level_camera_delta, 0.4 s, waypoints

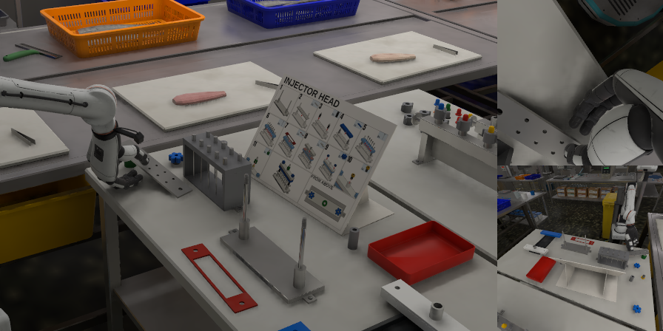R -264 917 1723, 47 49 74, -49 84 -25, 24, tips 21 44 177, 33 89 178, 9 90 178, -14 57 94, -30 56 84. Base. Camera 1811, 2 46 89, 100 -4 0

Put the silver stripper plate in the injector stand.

R533500535500500500500t500500500i500500500m500500500r500500500l500500500 B500500500
